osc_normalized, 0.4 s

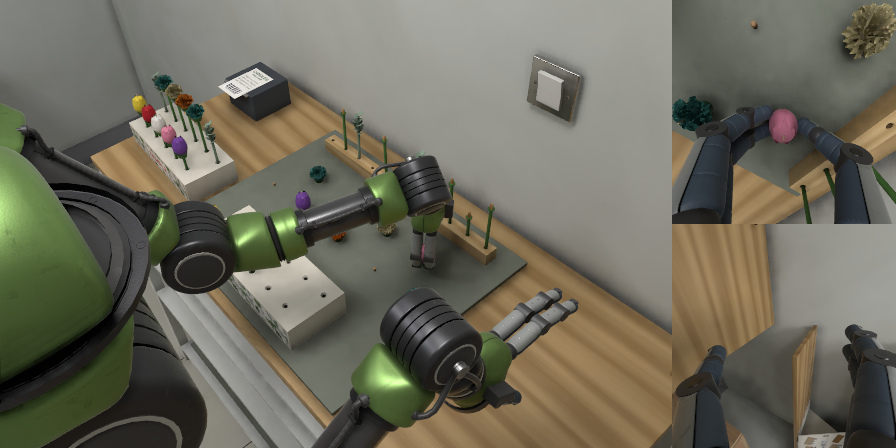R 521 -259 234, 88 -6 -47, 47 4 88, 126, tips 0 -75 146, 12 74 147, -12 74 147. L 662 69 43, 0 0 -100, 82 58 0, 26, tips 0 22 146, 12 -21 147, -12 -21 147. Base. Camera 103 -487 909, 39 59 -70, 78 -62 -8

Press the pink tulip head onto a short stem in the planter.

[0.000, 0.000, 0.000, 0.000, 0.000, 0.000, -1.00, 0.000, 0.000, 0.000, 0.000, 0.000, 0.000, 0.000, 0.000, 0.000, 0.044, -0.005, 0.305, 0.000, 0.000, 0.000, 0.88, 0.000, -0.076, -0.031, 0.000, 0.053, -0.023, 0.000, 0.058, -0.019, 0.000, 0.000, 0.000]
